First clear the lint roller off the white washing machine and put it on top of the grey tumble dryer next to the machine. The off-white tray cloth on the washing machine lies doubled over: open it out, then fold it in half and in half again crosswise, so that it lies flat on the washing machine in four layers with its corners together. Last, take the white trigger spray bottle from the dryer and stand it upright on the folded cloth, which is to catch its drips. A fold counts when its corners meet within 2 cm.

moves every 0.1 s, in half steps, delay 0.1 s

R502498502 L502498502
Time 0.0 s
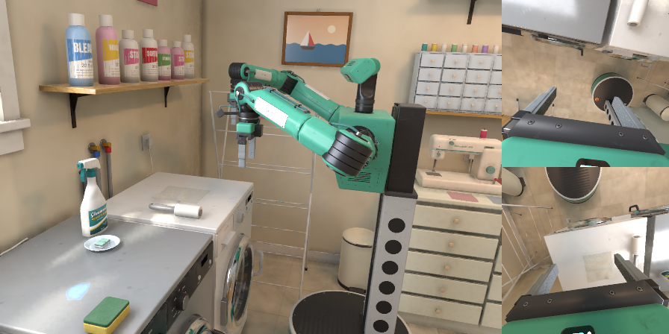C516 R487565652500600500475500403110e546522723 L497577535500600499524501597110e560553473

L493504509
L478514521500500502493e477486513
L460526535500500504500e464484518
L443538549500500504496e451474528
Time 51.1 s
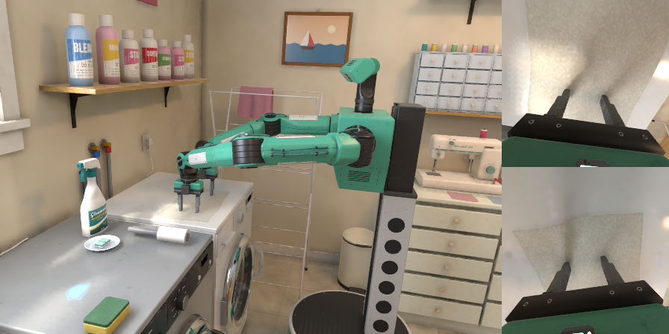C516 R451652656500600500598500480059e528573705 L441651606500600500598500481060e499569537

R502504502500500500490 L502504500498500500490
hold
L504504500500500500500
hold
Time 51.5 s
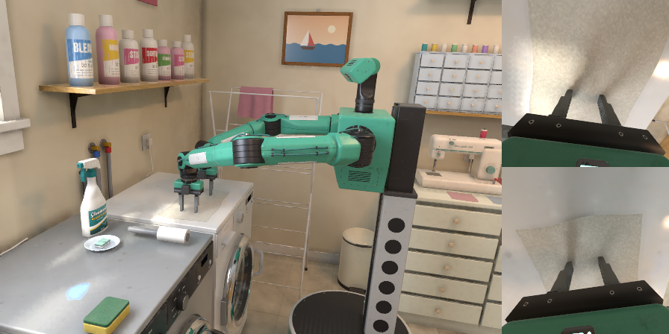C516 R451652656500600500598500480049e528573704 L441651606500600499598500481050e499569537

hold
R502504502500500502490 L502504502500500500490
hold
hold
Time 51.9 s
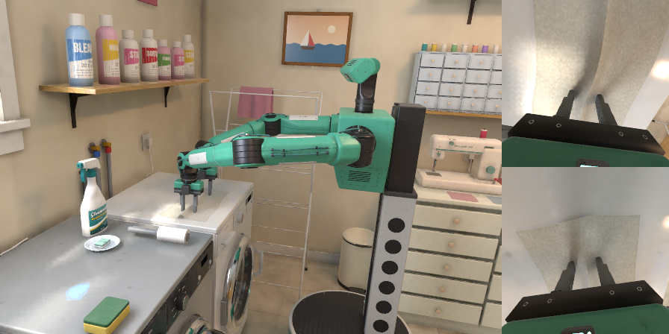C516 R451652656500600500598500480039e528573704 L441651606500600500598500481040e499570537

hold
R502504502500500500490 L502504500498500500490
hold
hold
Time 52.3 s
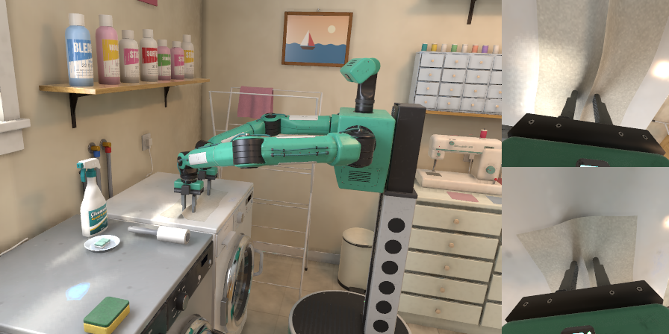C516 R451652656500600500598500480029e528573704 L441651606500600500598500481030e499569537

hold
hold
hold
hold
L504504500500500500500
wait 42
R502504502498500500490 L502504500500500500490
hold
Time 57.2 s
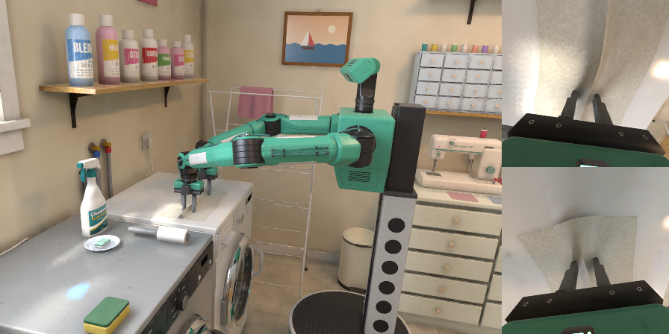C516 R451652656500600500598500480029e528573704 L441651606500600500598500481030e499569537

L504504500500500500497
L504504500498500500490
hold
L502504500500500500509
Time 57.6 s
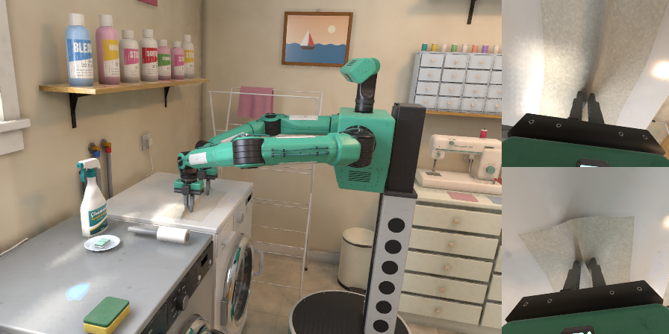C516 R451652656500600500598500480020e528573704 L441651606500600500598500481011e499569537

R502504504500500500490 L502504500500500500497
L502504500500500500490
L502502502
hold
